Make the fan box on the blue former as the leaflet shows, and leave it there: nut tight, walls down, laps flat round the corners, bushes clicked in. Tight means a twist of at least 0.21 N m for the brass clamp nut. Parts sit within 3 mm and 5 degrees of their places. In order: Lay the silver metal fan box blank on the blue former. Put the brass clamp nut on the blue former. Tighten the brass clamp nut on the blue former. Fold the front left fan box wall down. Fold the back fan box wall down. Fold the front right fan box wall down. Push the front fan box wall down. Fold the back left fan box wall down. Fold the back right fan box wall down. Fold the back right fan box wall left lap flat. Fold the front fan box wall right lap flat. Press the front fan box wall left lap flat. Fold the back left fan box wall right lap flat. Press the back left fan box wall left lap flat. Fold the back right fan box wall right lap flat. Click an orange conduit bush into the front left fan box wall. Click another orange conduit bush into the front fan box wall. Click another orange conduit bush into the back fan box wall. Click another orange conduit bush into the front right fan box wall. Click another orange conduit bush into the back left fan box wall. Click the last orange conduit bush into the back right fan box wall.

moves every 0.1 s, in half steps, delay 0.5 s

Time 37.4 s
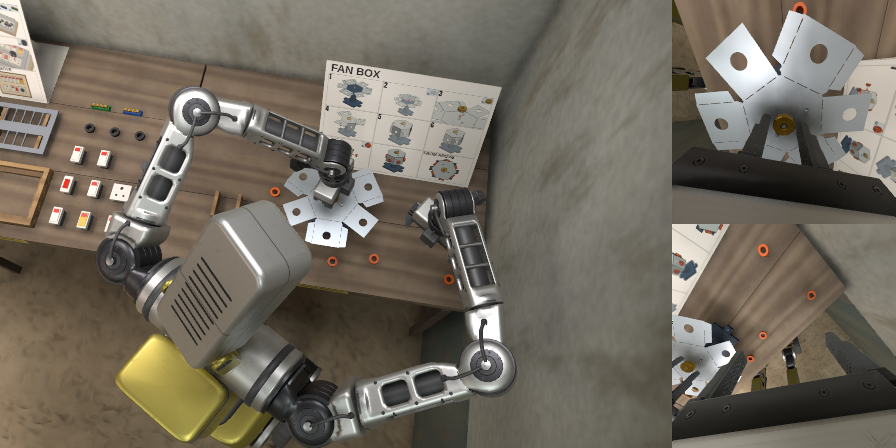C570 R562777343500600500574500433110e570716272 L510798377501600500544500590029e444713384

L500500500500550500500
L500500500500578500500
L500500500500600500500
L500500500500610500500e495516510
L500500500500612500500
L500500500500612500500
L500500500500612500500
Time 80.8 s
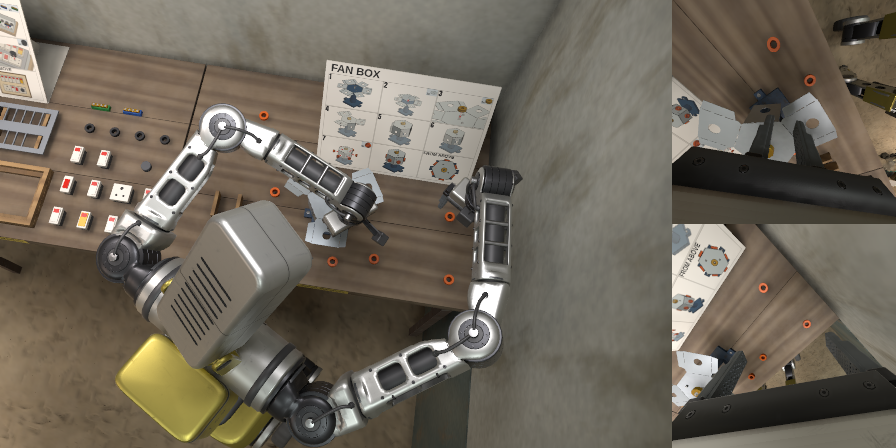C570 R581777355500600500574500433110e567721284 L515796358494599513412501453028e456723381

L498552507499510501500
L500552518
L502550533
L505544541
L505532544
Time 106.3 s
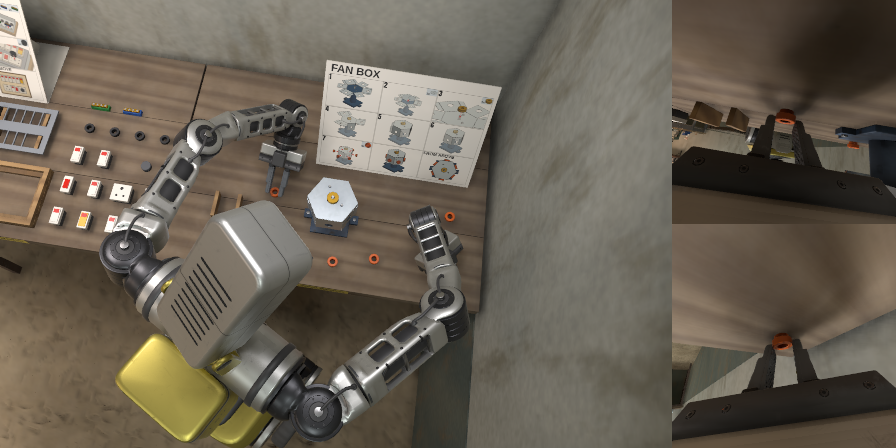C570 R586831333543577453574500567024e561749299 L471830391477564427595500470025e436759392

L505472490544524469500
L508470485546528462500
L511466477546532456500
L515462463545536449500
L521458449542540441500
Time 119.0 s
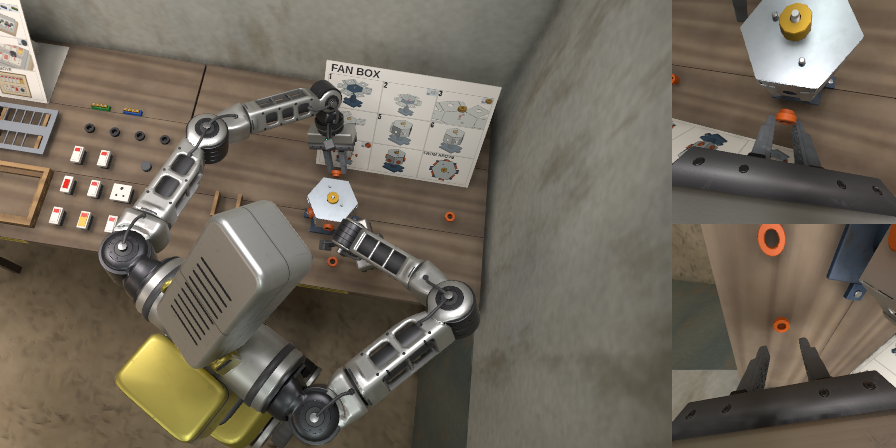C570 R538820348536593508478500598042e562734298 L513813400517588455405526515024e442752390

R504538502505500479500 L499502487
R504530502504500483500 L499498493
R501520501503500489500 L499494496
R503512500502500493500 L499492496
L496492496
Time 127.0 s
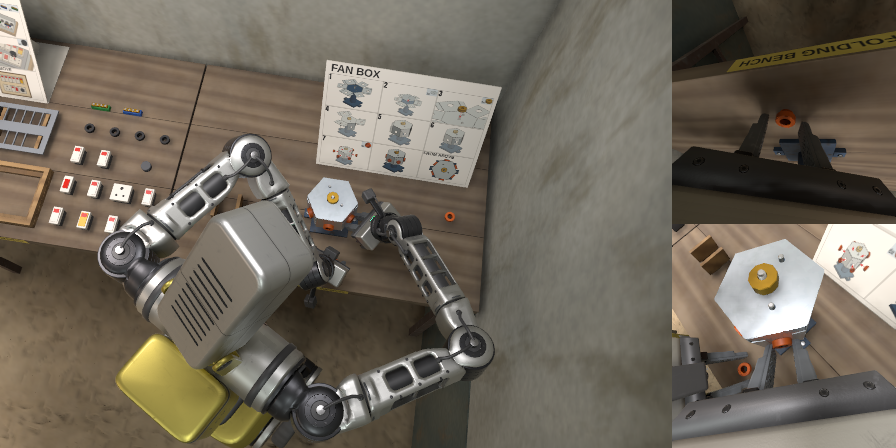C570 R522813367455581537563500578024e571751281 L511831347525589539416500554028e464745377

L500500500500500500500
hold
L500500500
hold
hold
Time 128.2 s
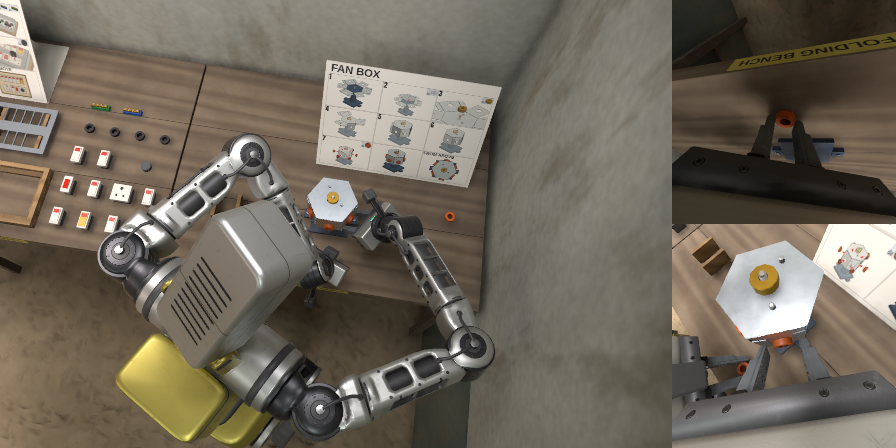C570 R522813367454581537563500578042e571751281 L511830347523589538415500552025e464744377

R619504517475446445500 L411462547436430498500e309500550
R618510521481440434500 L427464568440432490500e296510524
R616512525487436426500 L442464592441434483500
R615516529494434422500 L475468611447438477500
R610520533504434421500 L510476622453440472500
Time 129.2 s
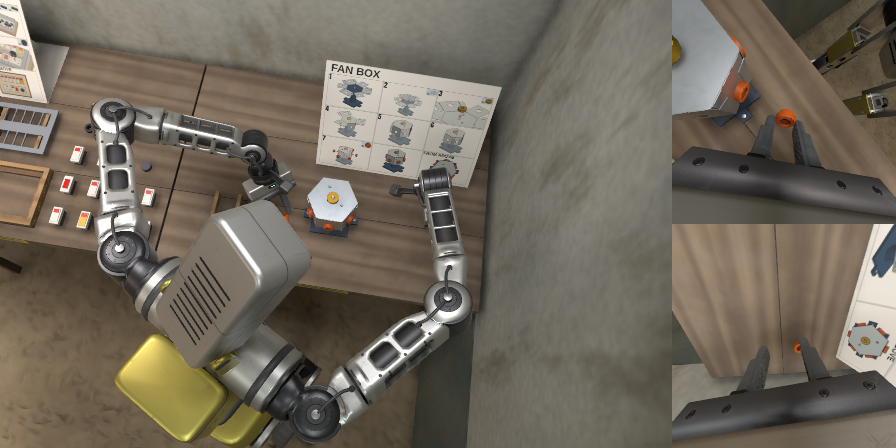C570 R574812372523597503490499599042e561740300 L479812373530585456417500444025e396746395

hold
L503500497
hold
R500500500
hold
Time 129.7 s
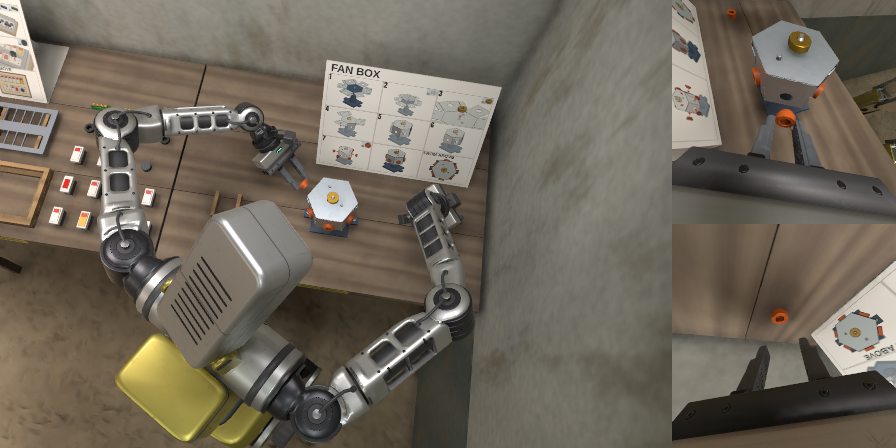C570 R589819378554579527455500589042e562742299 L491812391557568454437500422025e394753394

hold
R501508499502500496500e497498505 L510504491
R503518500505500490500 L519508483e514498504
R503532503508500485500 L521508481
R504540502510500481500 L516504488
R503538503510500481500 L509502492
R501530501508500485500 L506500495
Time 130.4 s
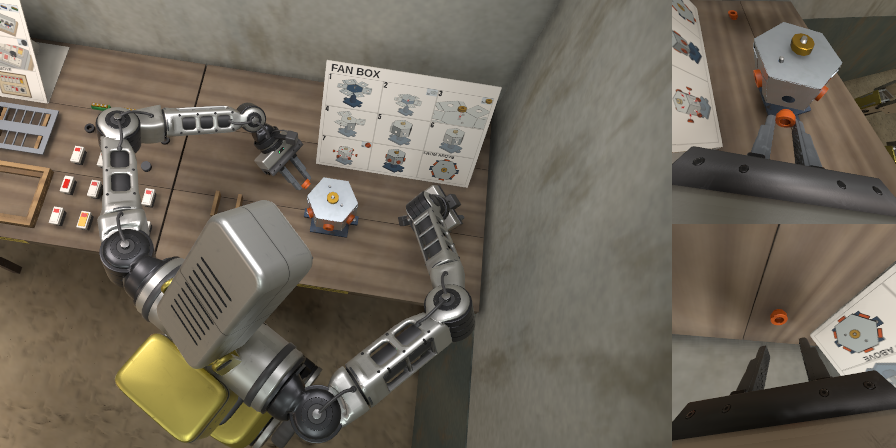C570 R589819378554579529454500589042e562742298 L492812391557568454437500422025e395754394

R503520500505500490500 L503496497
R501510501503500495500 L503492497
R499504501 L503492497
L504494496
L506496495503500500500
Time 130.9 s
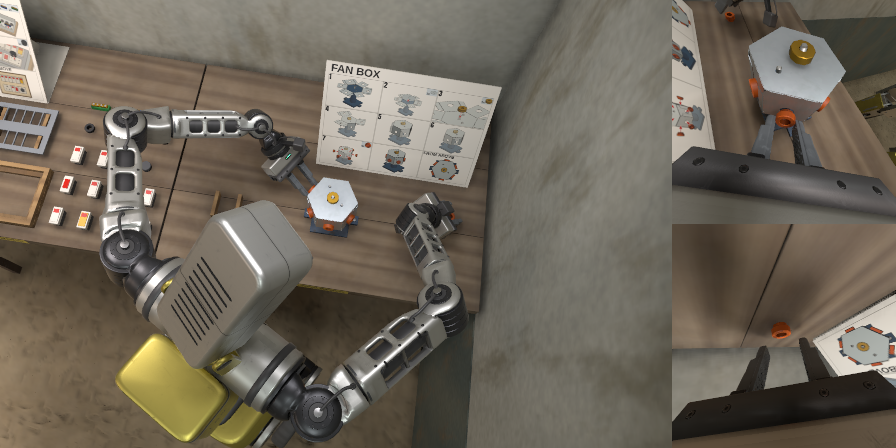C570 R590827378564569534454500589042e559748301 L496813388556569454437500422025e399754395

R501500499 L509498492505500503500
L512502489505500506500
L515502487505500509500
hold
L512500489501502501500
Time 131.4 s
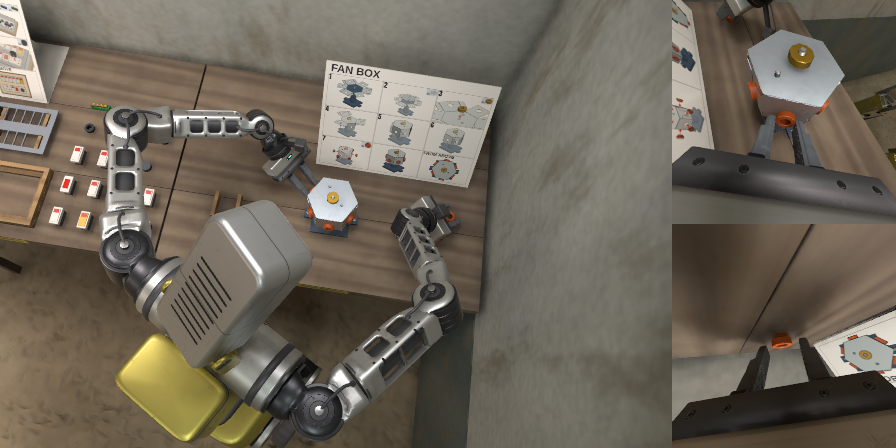C570 R590830379568564535454500589042e558751302 L497813387556569454437500422025e399753395

hold
L510498491
hold
hold
hold
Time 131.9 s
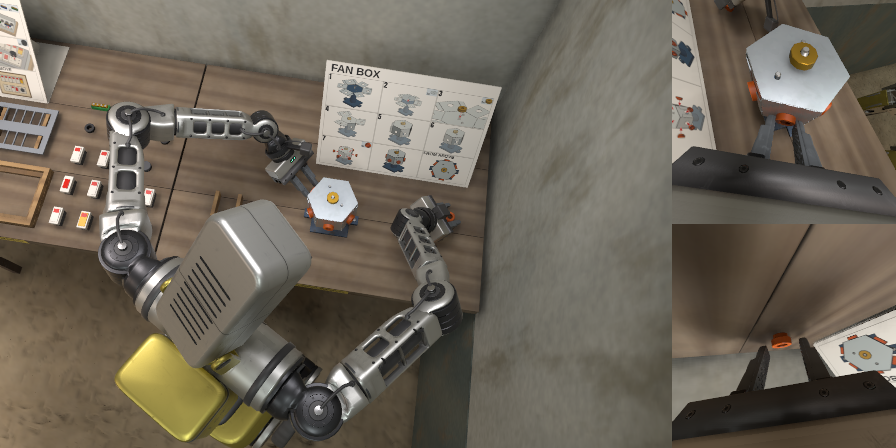C570 R590830379568564535454500589042e558751302 L497813387552575459438500421025e401751396

R503502497
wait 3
R500500500500500500460 L507498493
R500500500500500500460 L503500497500502497517
R500500500500500500467
L497502497
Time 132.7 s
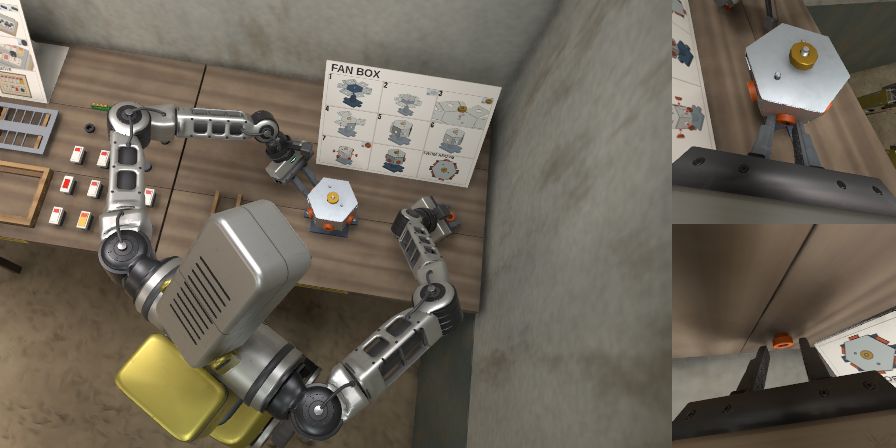C570 R590830378568564535454500589042e559751302 L497813387552575459438500422025e402751396

R500500500
hold
hold
hold
hold
R499500501
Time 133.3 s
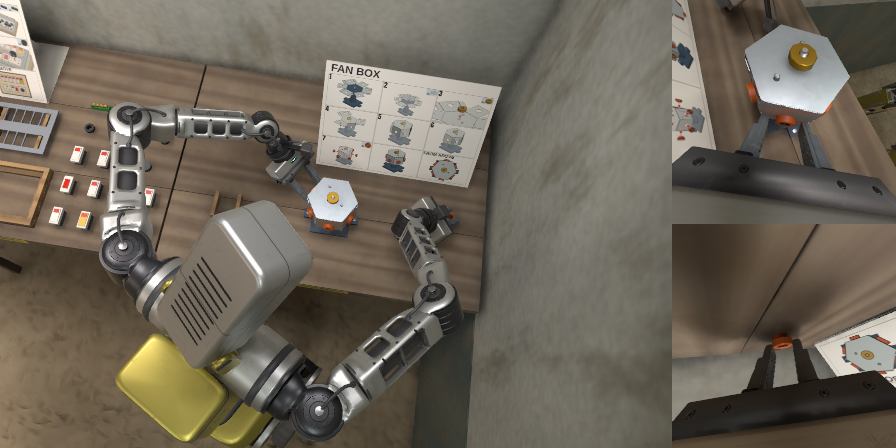C570 R591830378568564535454500589025e558751302 L498813386552575458437500422042e402751396

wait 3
R496490501498500504500 L496496504
R486478502497498511500 L490492509500498500500
R461462508491496529500 L475480520504492504500
R433450515483492550500 L460468530508482512500
R401444521478492571500e509476489 L448460538514466525500
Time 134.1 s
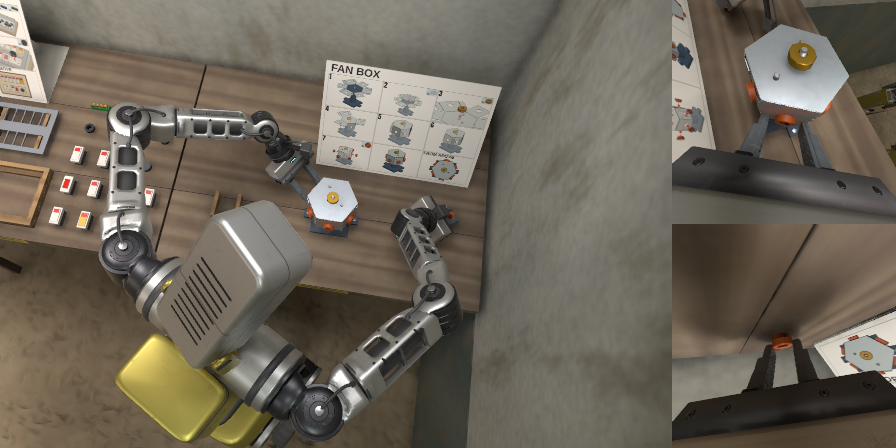C570 R590831378568564535454500589025e558751302 L498813386552574458437500422042e401751395

R374448524475492584500 L441458542519452536500
R356456522475492592500 L438460542519440548500
R343462522475494598500 L434464540515428556500
R350476516476498591500 L434466535511428560500e525442501
R368488508482500575500 L436468528504434555500e537448502
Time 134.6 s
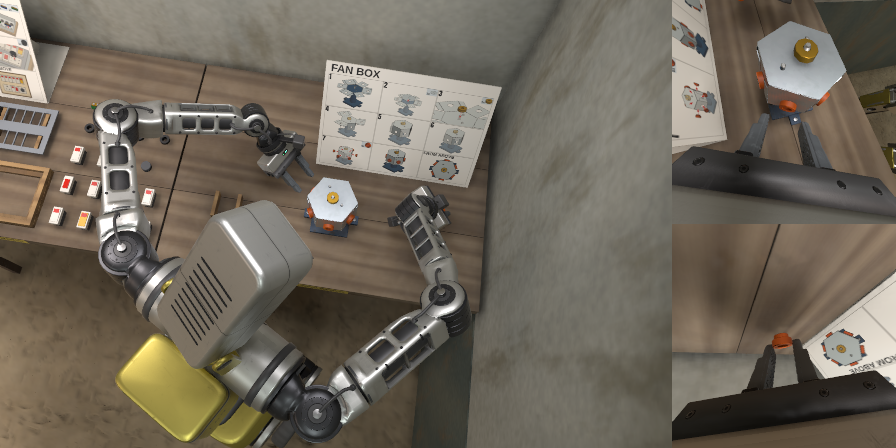C570 R580822381547583531451495587025e560743300 L491808392551579466445500416042e396747395

R405498502486502550500 L449472518500450543500
R442504498491502526500 L464480514497468527500
R473504497497502511500 L480490507496486514500
L493496501498496507500
hold
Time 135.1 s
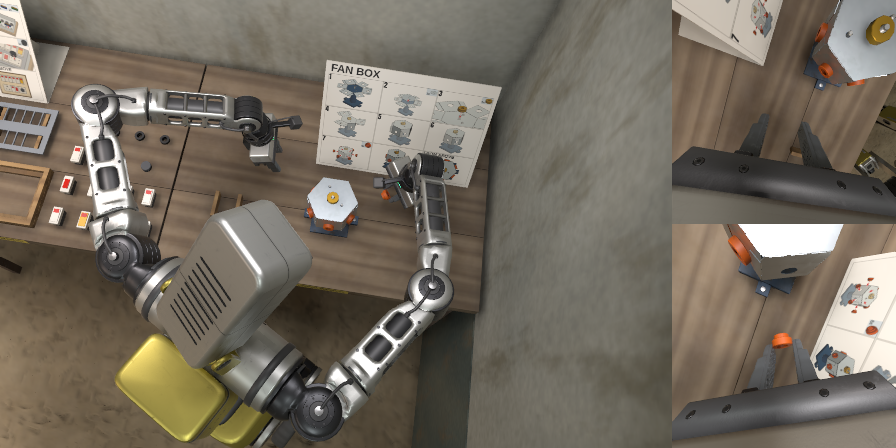C570 R542812386469595511460477588025e554748308 L474798402518598500501499400042e393732394

R500502500 L500500500
hold
hold
hold
R487504498
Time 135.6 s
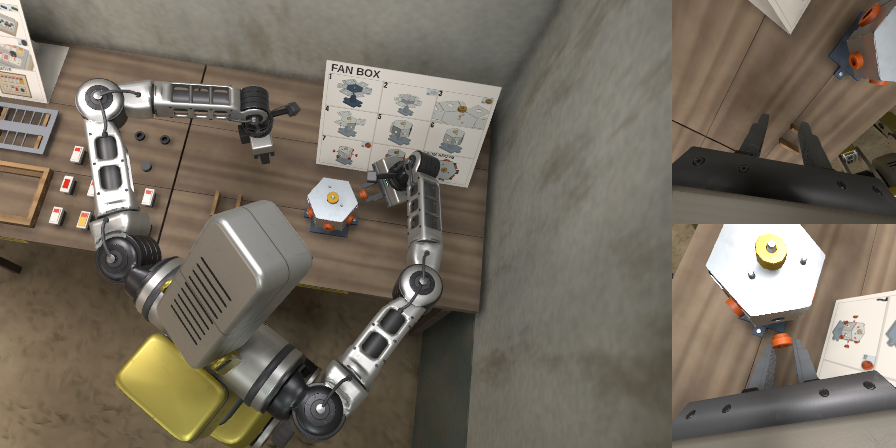C570 R531812385452588507465474590025e549753311 L467794404500600500522500402042e397726394

R476508494
R475508493
R481504493
R488502495
R492498497
R496494498
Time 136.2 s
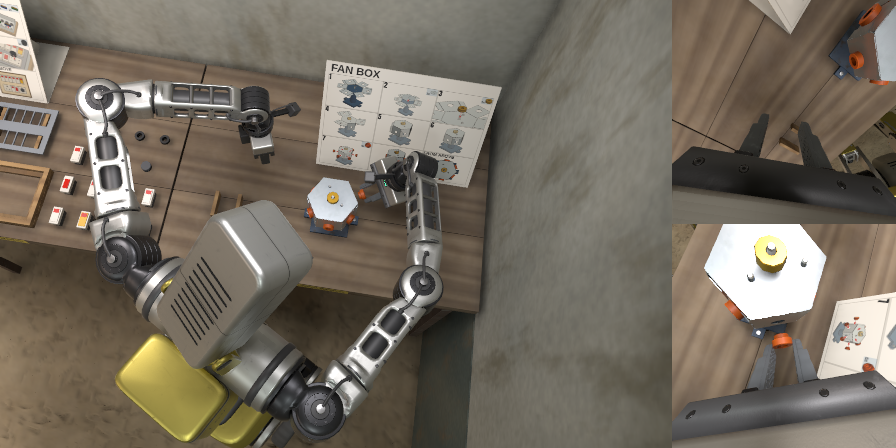C570 R529813385452588507465474590025e550753311 L467794404500600500521500402042e397726394

R497492497
R496492496
R495494497
R492498497501500499500
R488498495503500495500
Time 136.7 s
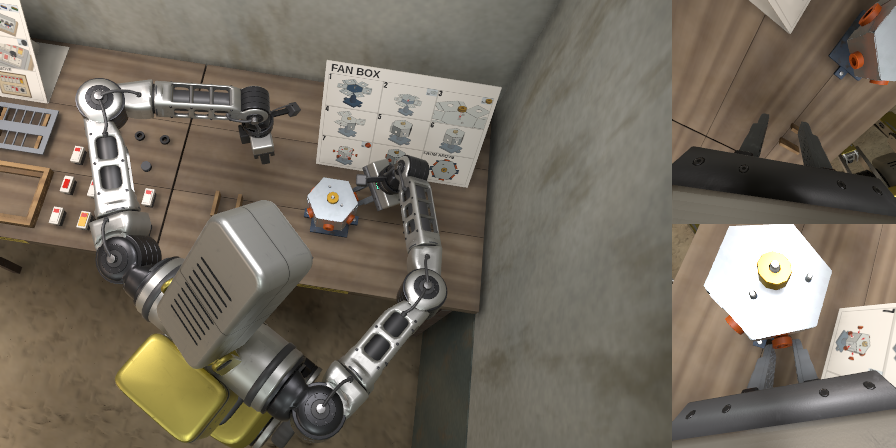C570 R526813384453588507465474590025e551754309 L467794404500600500521500402042e397726394

R483502496503500492500
R480504496503500492500
R483502496
R485500495500500500500
R485500495
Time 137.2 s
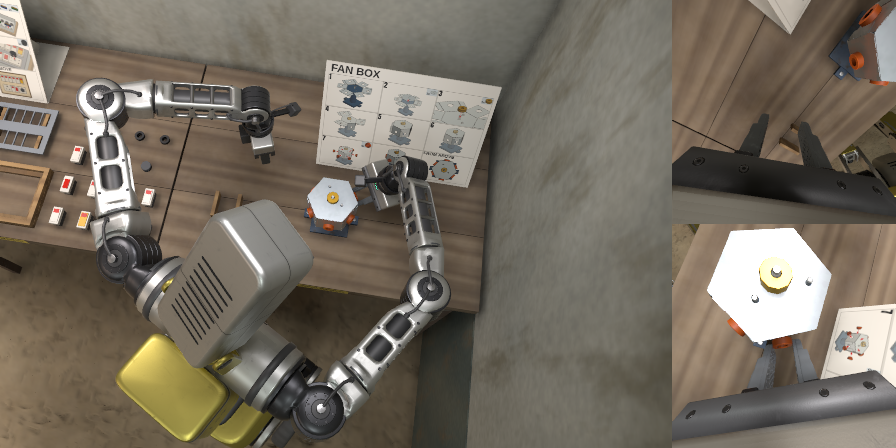C570 R525813383454589508466474590025e553753308 L467794404500600500521500402042e397726394

hold
hold
R489500497
R496500498497500503517
hold
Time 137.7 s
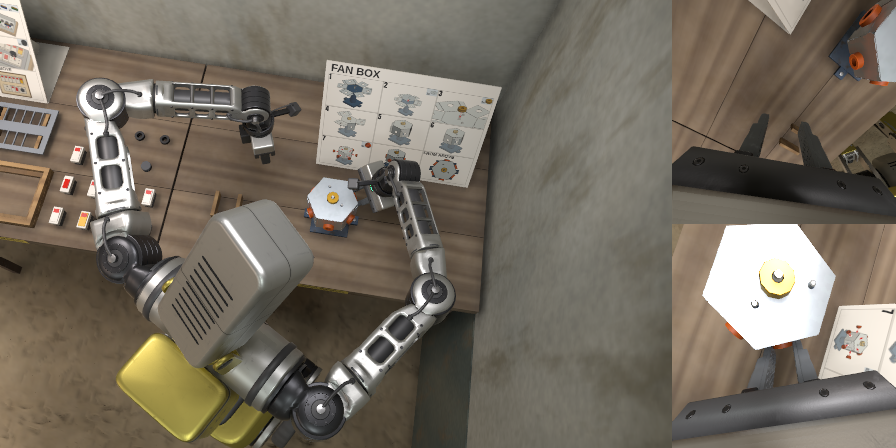C570 R525813383460591511465473590025e555751306 L468794404500600500521500402042e397726394

hold
hold
hold
hold
R507498502
R512494505
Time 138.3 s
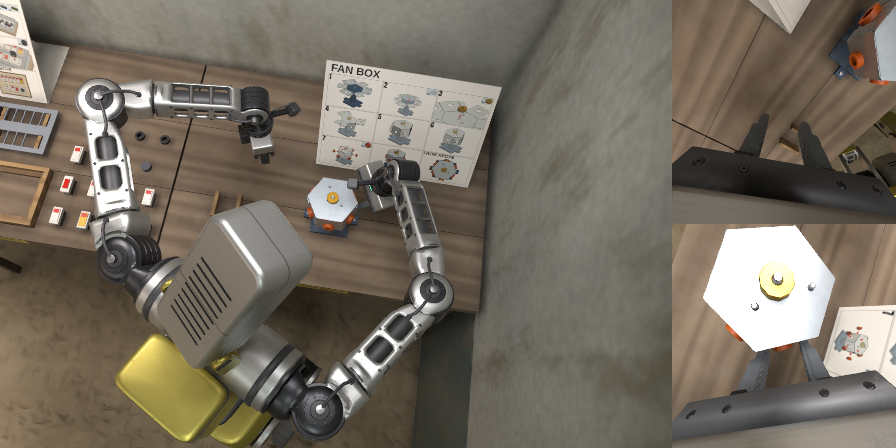C570 R524813383460591511465474590042e554751307 L467794404500600500521500402042e397726394

R519480507500498497500
R525464510499498496500
R531442510499498493500
R529422509498498489500
R522410504496498487500
R515412502496498487500
R507436499498498491500
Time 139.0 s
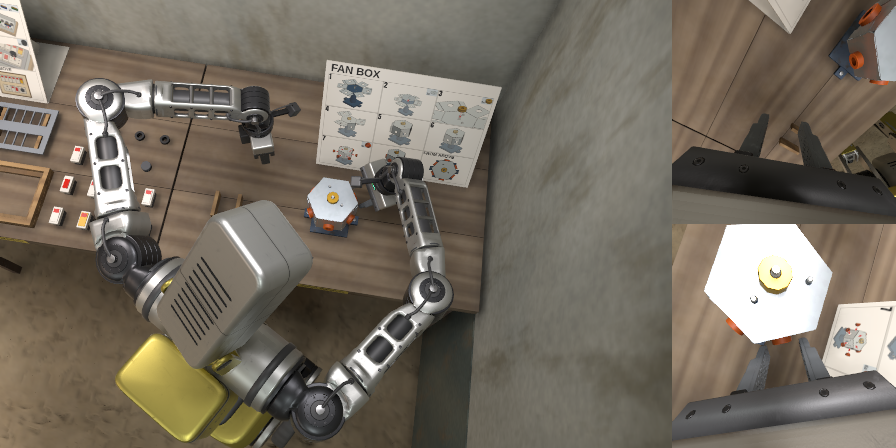C570 R527811384460591510465474590042e554751307 L467794404500600500521500402042e397726394

R501460499499500496500
R501482499500500497500
R500494500
hold
hold
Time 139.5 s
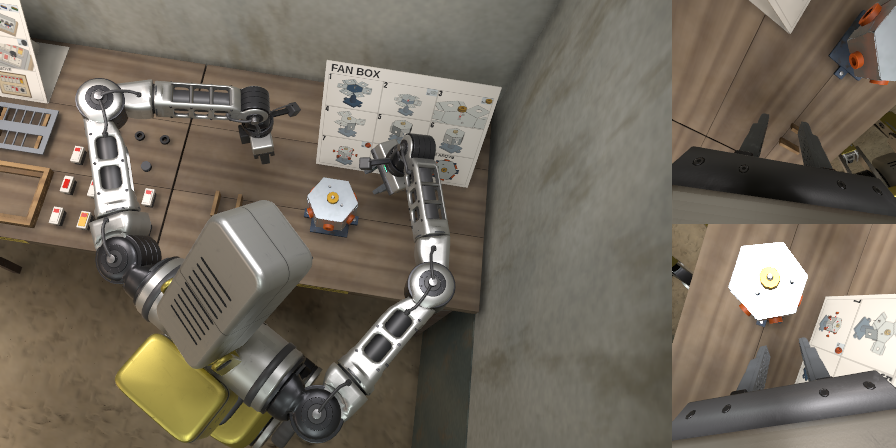C570 R533791386469595508461480590042e552739309 L467794404500600500521500402042e397726394

hold
hold
hold
hold
hold
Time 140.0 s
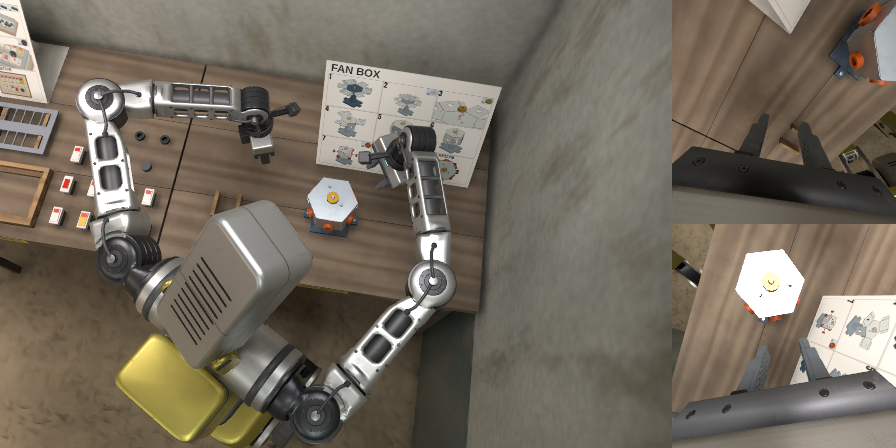C570 R533786385471595507460481590042e552735309 L467794404500600500521500402042e397726394

hold
hold
hold
hold
hold
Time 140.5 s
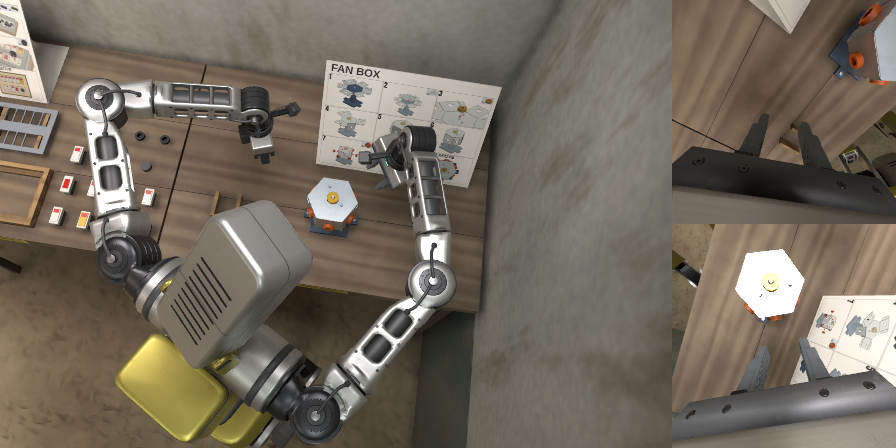C570 R533786385471595507460481590042e552736309 L467794404500600500521500402042e397726394

hold
hold
hold
hold
hold
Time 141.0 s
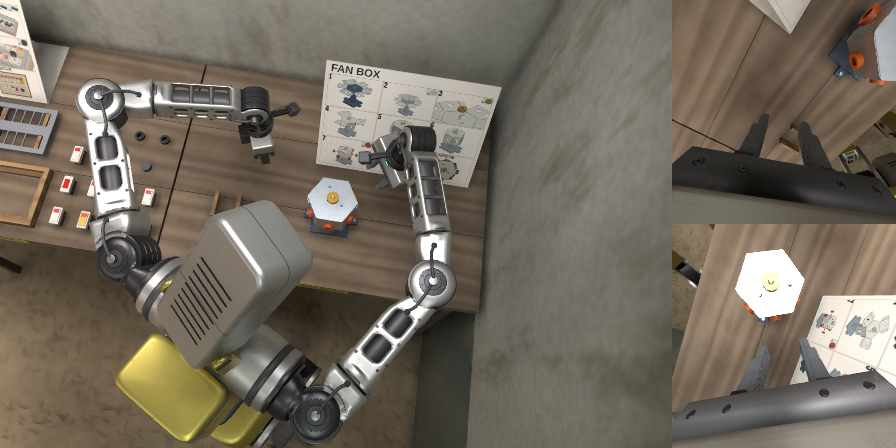C570 R533786385471595507460481590042e552736309 L467794404500600500521500402042e397726394

done
